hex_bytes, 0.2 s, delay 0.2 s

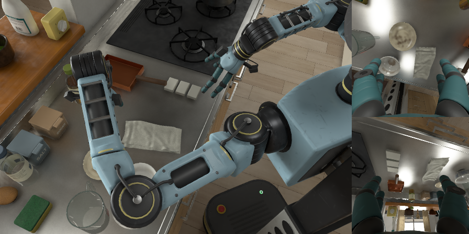R 114 695 622, -53 85 8, -14 0 -99, 112, tips 18 -66 131, 19 66 131, -19 66 131, -19 -66 131. L -190 673 431, 0 100 1, 7 -1 100, 112, tips 19 66 131, 19 -66 131, -19 -66 131, -19 66 131. Camera 895, 0 83 55, 100 0 0

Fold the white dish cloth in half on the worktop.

done
